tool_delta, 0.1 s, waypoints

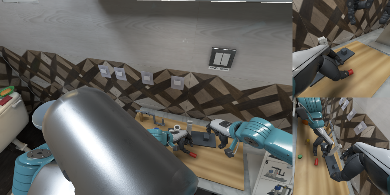R 220 649 346, 0 100 1, -40 -1 91, 36, tips 15 12 124, 15 82 126, 7 43 74. L 133 772 370, 48 82 -31, -53 -1 -85, 14, tips 15 -26 124, 16 -67 126, 6 -43 74. Base. Camera 848, -7 73 68, 100 9 0

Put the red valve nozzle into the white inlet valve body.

R487490476501500517501t499499500i500500500m500500499 L494499512501500500501t500501500i500499500m500500500 B500500500
